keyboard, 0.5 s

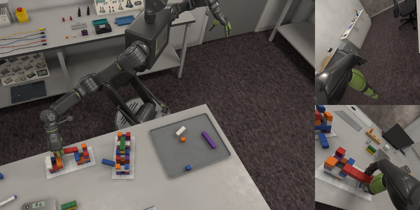R -456 1358 653, -1 100 -2, 29 -2 -96, 19, tips 15 31 124, 24 65 125, 7 65 125, -10 43 56, -22 42 50. L 471 1102 1420, 0 100 0, -91 0 42, 96, tips 15 12 123, 21 -106 124, 4 -106 125, -13 -107 122, -28 -104 102. Base. Camera 1469, 5 81 59, 100 -6 0

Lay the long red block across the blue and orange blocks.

R> f11 x15 L> d1 w1
